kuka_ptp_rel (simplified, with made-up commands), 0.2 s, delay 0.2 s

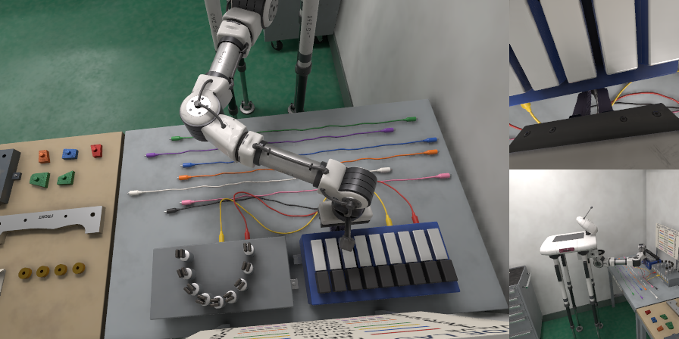R joints 19 88 -88 90 81 -88 61, 769 254 51, 13 2 -99, 18 -98 0, 13. Torso joints 593. Base. Camera 945 106 824, -38 -10 -92, -10 99 -6

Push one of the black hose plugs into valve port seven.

PTP_REL {A1 0.14, A2 0.04, A3 0.04, A4 0.14, A5 -0.05, A6 0.04, A7 0.02}
GRIP(27.6)
